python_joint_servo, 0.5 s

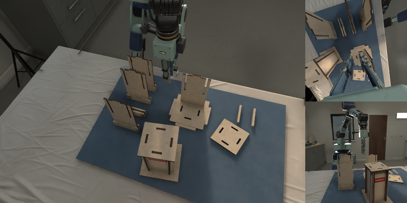R joints -40 44 -21 75 16 64 106, 560 272 272, 0 0 -100, -100 -2 0, 24. Torso joints 387. Base. Camera 1000 425 838, -47 -25 -85, -35 93 -8
arm.servo_j([-0.691, 0.769, -0.360, 1.310, 0.278, 1.109, 1.850])
arm.gripper.move(0.024)
torso.move(0.387)
base.move(0.000, 0.000, 0.000)

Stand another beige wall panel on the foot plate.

arm.servo_j([-0.521, 0.845, -0.358, 1.175, 0.288, 1.166, 1.711])
